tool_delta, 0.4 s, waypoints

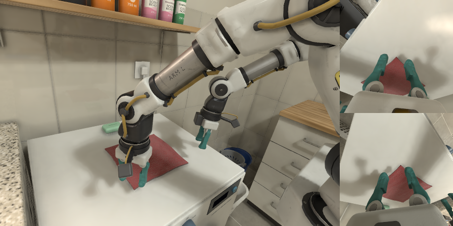R 149 319 519, -11 99 -4, 6 -3 -100, 36. L -51 334 338, 0 100 0, -96 0 28, 36. Camera 1256, 5 40 92, 99 -12 0

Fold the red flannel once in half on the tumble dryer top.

R470503534495495446500 L467509518500500553500
